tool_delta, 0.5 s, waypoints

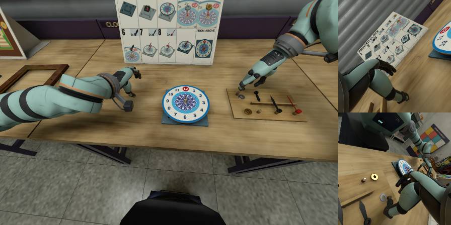R 252 279 269, 0 100 0, -94 0 -33, 24, tips 13 15 91, 13 66 92, 6 36 62. L -134 290 309, 9 91 39, -22 40 -89, 60, tips 13 -3 104, 18 -75 105, 4 -75 105. Base. Camera 330, -3 84 54, 100 4 0

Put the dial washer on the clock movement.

R500501510501501494489t501508498i502488497m500500497 L500500500500500500501t500500500i501500500m500501500 B500500500
